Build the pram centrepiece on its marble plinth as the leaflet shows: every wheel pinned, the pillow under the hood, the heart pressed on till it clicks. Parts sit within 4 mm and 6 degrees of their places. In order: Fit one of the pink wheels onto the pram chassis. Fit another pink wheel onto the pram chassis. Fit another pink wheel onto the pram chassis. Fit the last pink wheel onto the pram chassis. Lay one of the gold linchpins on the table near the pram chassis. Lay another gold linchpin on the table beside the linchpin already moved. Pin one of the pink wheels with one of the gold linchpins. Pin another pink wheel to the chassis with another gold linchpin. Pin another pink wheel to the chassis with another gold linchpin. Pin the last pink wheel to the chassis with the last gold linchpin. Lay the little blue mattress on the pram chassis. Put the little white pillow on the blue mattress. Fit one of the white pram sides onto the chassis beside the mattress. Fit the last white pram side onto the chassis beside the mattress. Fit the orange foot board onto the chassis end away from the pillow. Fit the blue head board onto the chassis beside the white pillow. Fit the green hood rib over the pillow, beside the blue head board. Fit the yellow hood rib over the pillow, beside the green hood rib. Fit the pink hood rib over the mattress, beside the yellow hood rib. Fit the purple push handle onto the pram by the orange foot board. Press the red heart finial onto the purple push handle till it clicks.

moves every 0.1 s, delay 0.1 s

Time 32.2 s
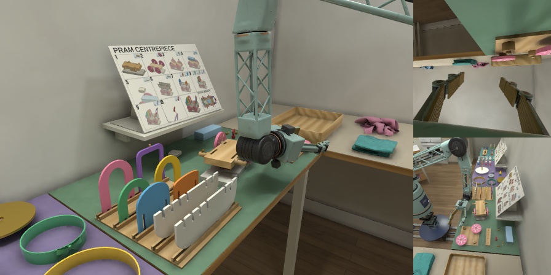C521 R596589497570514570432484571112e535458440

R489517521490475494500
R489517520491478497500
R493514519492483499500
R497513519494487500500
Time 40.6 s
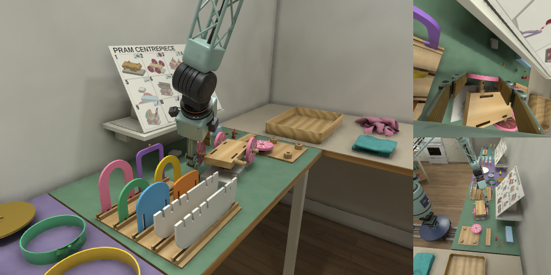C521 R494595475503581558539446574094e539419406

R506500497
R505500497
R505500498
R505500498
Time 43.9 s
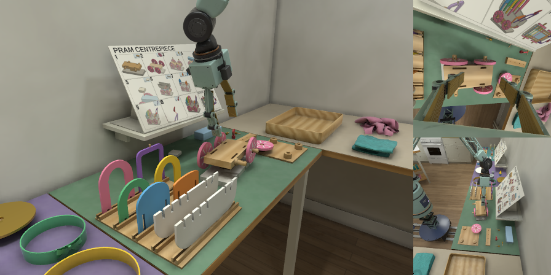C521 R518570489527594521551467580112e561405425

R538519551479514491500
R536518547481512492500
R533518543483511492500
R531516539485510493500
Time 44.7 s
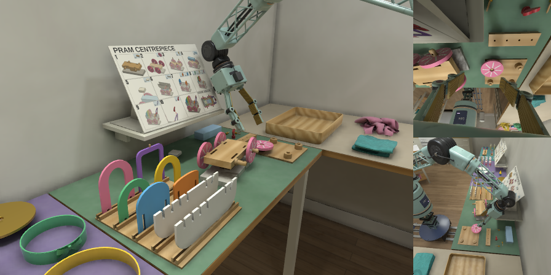C521 R545583524542582461572495569112e571454476

R514522515490506494500
R513524508492505495500
R512524501494504496500
R510518496496502497500
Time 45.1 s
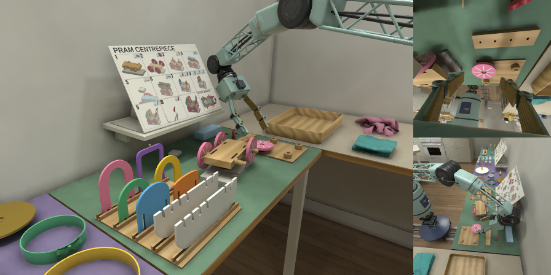C521 R551591531543573446578500562112e574480487

R506511495
R502504497
hold
R501501500
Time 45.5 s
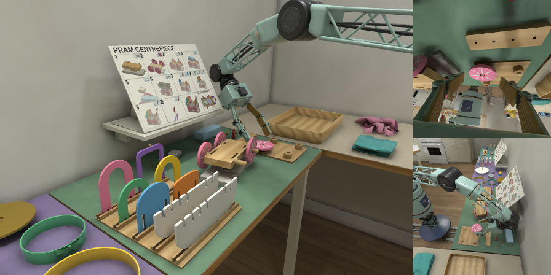C521 R554596530544569443579500561112e575487489

hold
R500500500
hold
hold
R501502499
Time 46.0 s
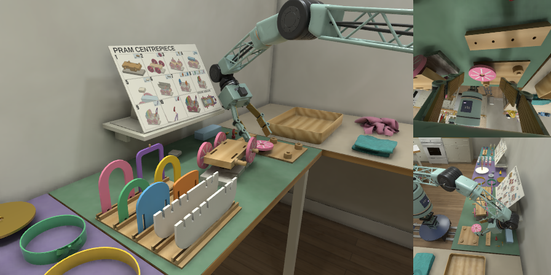C521 R554597530544570443579500561112e575486489

R502504497
R504506494500501500500
R506508493
R507509492
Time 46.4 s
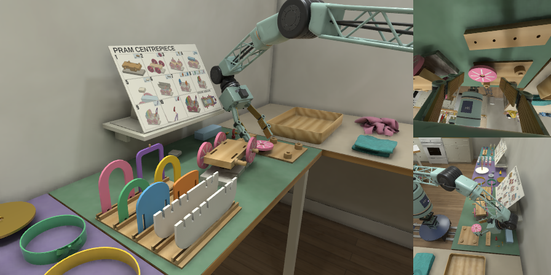C521 R555599528544569443580500560112e575485489

R506509492
R504507494
R503505497
R501503499
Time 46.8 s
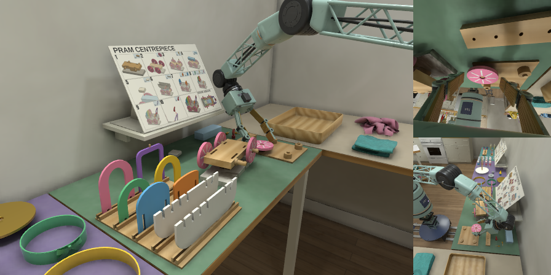C521 R557602525544569443580500560112e576483489

hold
hold
R500500500500500500474
hold
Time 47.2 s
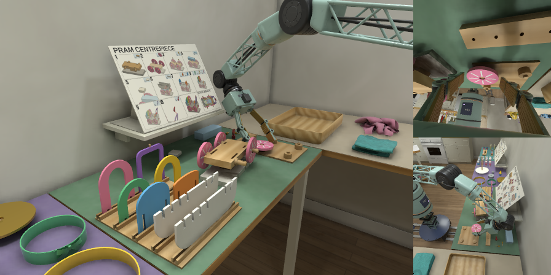C521 R557603525543569443580500560112e576482489

hold
hold
hold
hold
R500500500500500500492
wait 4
R500493500
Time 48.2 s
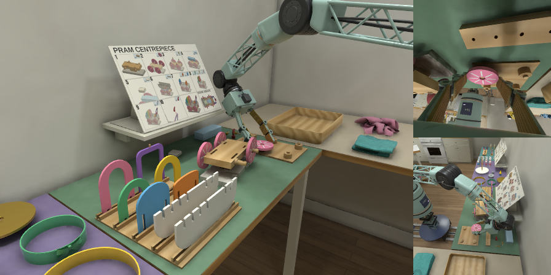C521 R558603525543569443580500560093e576483489

R500487499501500501500
R501483496502500504500
R503484492502501507500
R504483488503502510500
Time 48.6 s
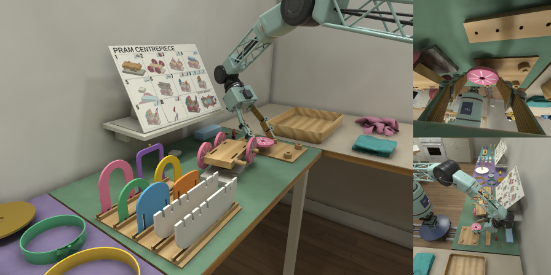C521 R558598523541572444580502561093e577476488

R505482484504503513500
R505480482505503515500
R506479480506503516500
R506479479506504517500
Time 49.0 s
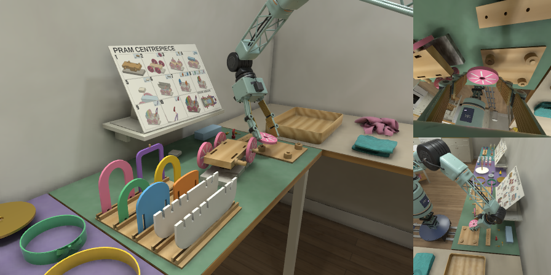C521 R560591516526581447580512559093e584451483

R505480478505504518500
R502483473505504521500
R499486467506504523500
R496491463507504524500
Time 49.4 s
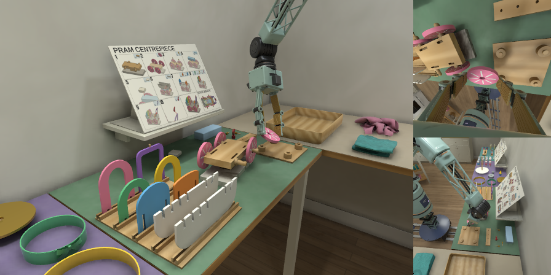C521 R561584505501589454577528557093e597424475

R492497462507505524500
R490504465505504522500
R490507468504503519500
R490509472504503516500
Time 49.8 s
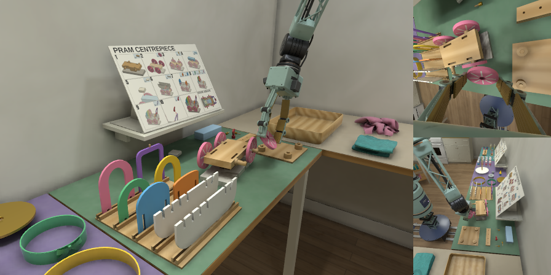C521 R558584490471589465568545558093e608407467

R490508474503503514500
R491508477503502513500
R491508478503502513500
R491507478503502513500
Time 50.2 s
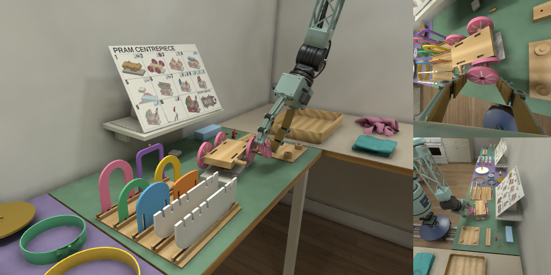C521 R554587479453584472561554559093e610405467

R491507478503502513500
R491508477503502513500
R491509476503502514500
R490509474504502515500
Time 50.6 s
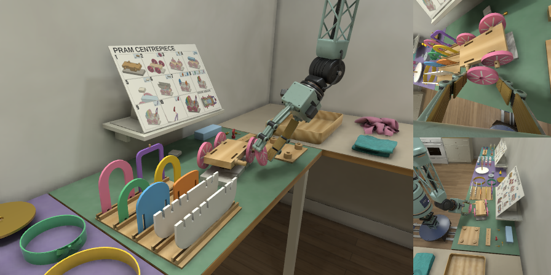C521 R550591469438576478552560560093e610409470

R489510473504503517500
R489510473504503517500
R489510475504502516500
R489508480503501513500
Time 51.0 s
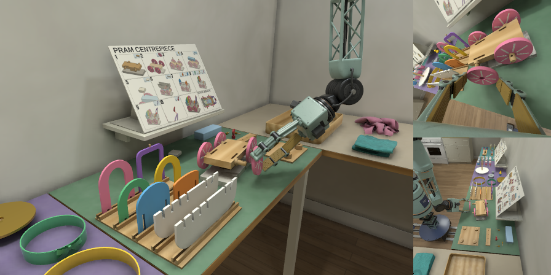C521 R545594458423562486542566563093e606422478

R487506488502501510500
R486503496501501507500
R487502501
R492501503
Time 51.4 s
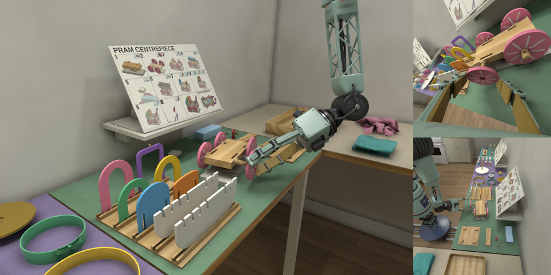C521 R541596454416554489535568565093e601435484

R496500502
hold
R500500500
hold
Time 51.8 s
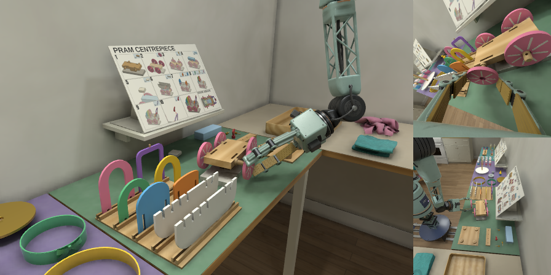C521 R538597454416553489534568565093e599436484

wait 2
R500499501
R499499502
R497499502500499500500
R495500502
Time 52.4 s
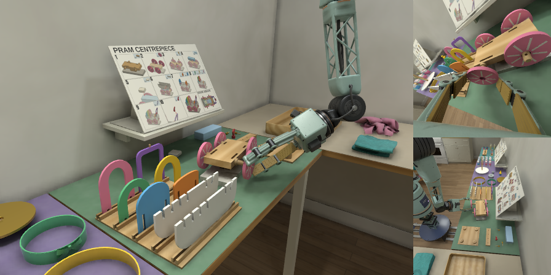C521 R538596455416553489534568565093e599436484

R495500503
R495500503
R495500503
R495501502
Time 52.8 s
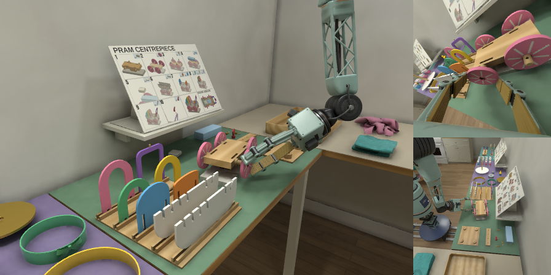C521 R536596456416553488534568565093e599435483

R495500502
R495500503
R495500503
R495500503
